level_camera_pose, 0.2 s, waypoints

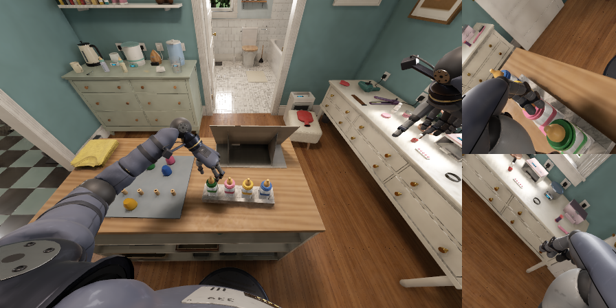R 556 301 370, 0 100 0, 97 0 23, 96, tips 15 -12 123, 21 106 124, 4 106 125, -13 107 122, -28 104 102. L -88 531 367, 0 100 -1, -89 1 46, 59, tips 17 -9 125, 24 -84 126, 6 -83 125, -10 -41 61, -22 -40 55. Base. Camera 706, 0 74 67, 100 0 0
R639575343500600500597500523096t500500500i500500500m500500500r500500500l500500500 L478633342500600499411501546059t500500500i500500500m500500500r500500500l500500500 B500500500

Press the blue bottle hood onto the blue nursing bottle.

L471628345500600499406500535060t498500500r500500502l501501504
